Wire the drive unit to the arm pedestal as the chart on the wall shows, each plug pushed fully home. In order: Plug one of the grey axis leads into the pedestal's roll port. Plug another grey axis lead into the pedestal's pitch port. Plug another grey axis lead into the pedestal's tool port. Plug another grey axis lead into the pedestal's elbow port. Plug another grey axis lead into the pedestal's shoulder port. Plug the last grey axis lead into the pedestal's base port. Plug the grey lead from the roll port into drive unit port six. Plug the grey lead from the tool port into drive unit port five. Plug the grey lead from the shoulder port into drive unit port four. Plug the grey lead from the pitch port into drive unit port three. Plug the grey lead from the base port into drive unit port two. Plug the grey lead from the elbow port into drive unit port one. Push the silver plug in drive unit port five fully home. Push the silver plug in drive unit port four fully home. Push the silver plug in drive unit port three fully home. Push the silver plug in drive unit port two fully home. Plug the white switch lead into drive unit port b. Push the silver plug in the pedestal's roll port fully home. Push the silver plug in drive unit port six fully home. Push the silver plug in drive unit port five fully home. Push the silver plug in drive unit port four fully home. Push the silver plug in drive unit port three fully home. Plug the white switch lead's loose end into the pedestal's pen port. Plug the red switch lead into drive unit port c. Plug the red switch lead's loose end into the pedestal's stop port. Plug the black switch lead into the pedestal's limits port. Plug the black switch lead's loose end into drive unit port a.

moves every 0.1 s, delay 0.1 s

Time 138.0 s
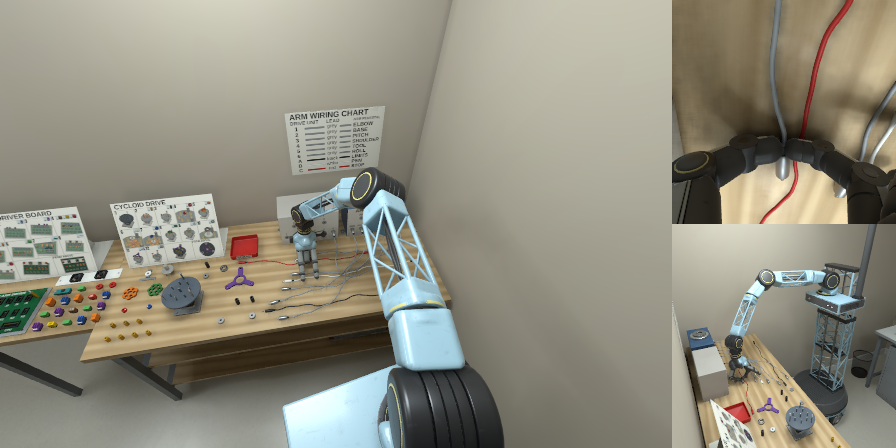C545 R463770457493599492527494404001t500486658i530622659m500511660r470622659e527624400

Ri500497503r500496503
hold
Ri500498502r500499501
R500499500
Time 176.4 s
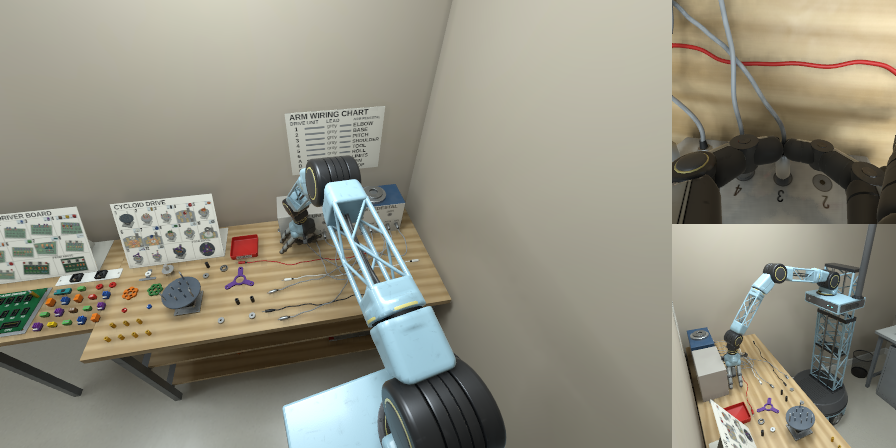C545 R465759473508599515402510483000t500486658i530620661m500509660r470617663e497606391

R496497508504497501500
R496497509503498501500t500504497i500499500m500495497r500499501
R497497511t500505497i500499501m500494497
R497497509m500493497r500498502
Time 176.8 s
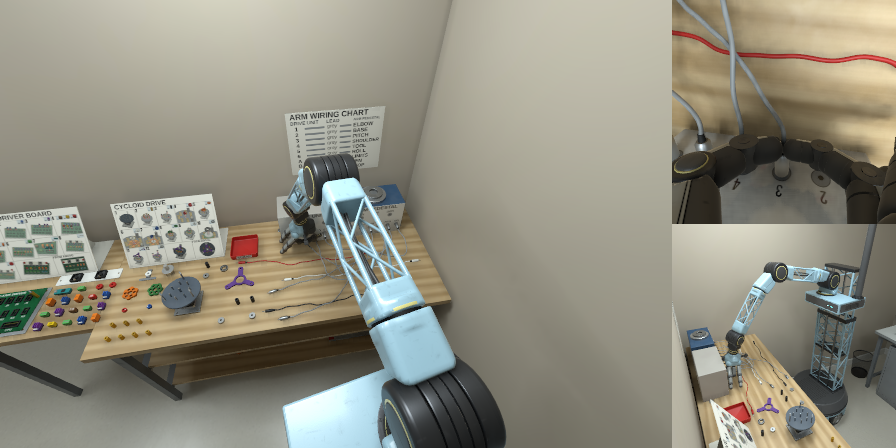C545 R465759474507598519402510481000t500486658i530619662m500509659r470617663e496605391

Rt500506497i500496503m500492496r500498502
R497497509i500498501r500497502
Rt500507496i500499501m500491495r500497502
Ri500497502m500490495
Rt500508496i500495503m500489494r500498501
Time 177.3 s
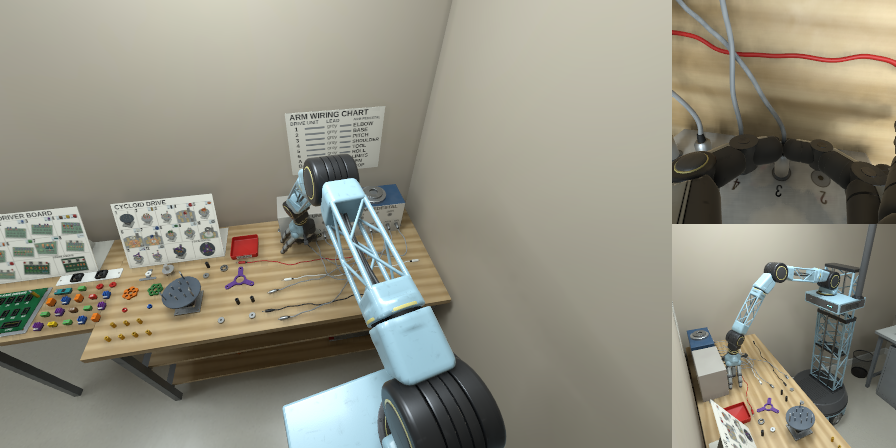C545 R465759475507598519402510481000t500486658i530618663m500509660r470613666e496605391

R498498507501499500500t500506496i500496503m500491495r500500501
R499499503t500501498i500504497m500499498r500505497
R500500500t500494500i500510492m500507500r500510492
Rt500492501i500510492m500510501
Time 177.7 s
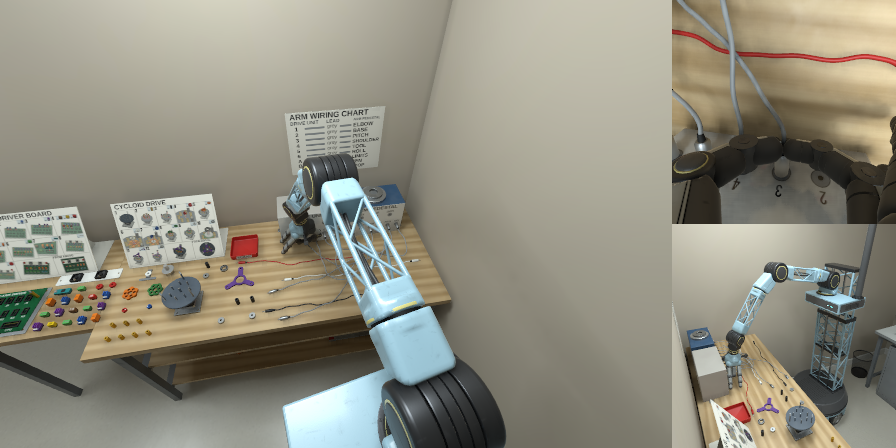C545 R465759474507598520402511481000t500486658i530616664m500509659r470616664e496605390

Rt500492501m500511502r500505496
Rt500495500m500506501r500504497
Rm500502500
Rr500505495
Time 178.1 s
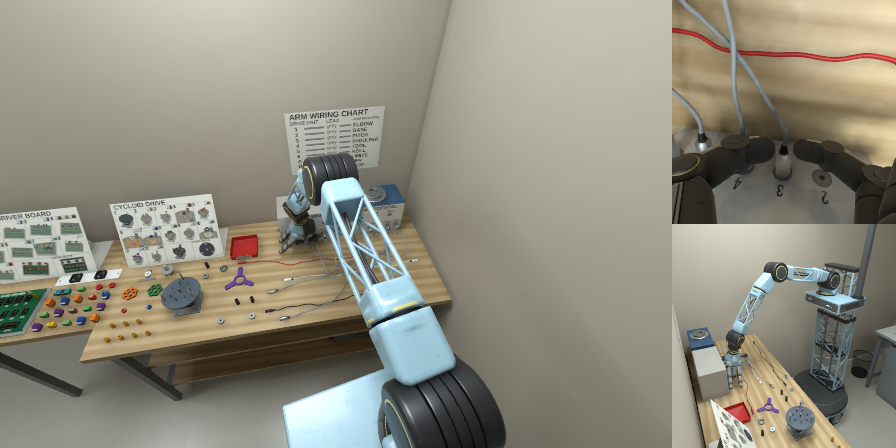C545 R465759474507598520403511480018t500479658i530625657m500520660r470620661e496605390

R500497499r500504496
R501492498
R501486494
R502481487t500501500r500501499
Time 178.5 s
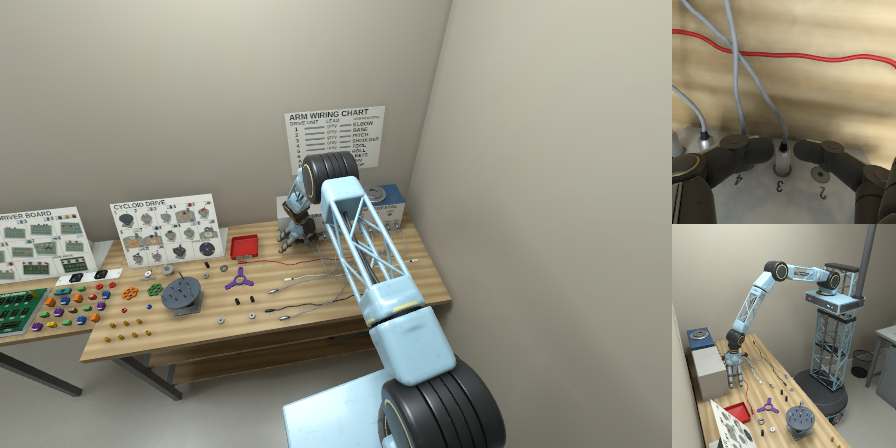C546 R465757474507598520403511480018t500478658i530625657m500519660r470624657e496603390

R502482477
R502489465
R500497454
R499500448499499500500
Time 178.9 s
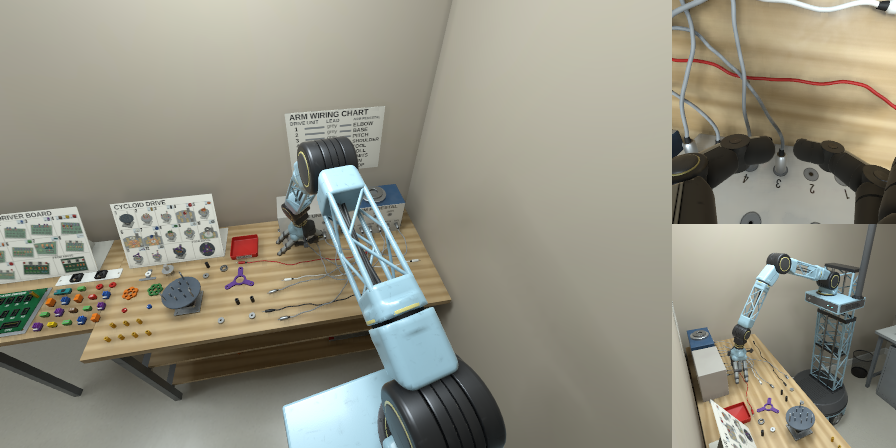C545 R466751460506598520402510480017t500479657i530625657m500519660r470624657e493589385

R498500451499494500500
R498500460498487499500
R498500468497482499500
R497500471496480500500
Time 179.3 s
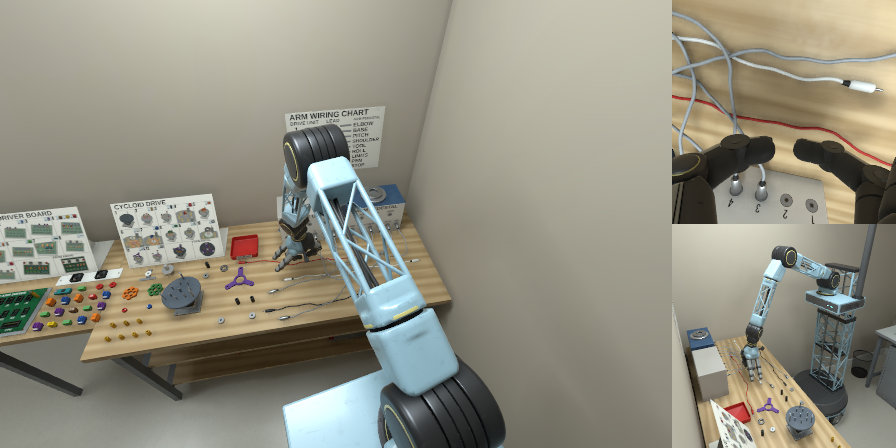C545 R465751443504598519407510465017t500479657i530625657m500519660r470624657e490581380

R497500471497480500500
R496500471497480500500
R494500471497480500500
R495500471496480500500
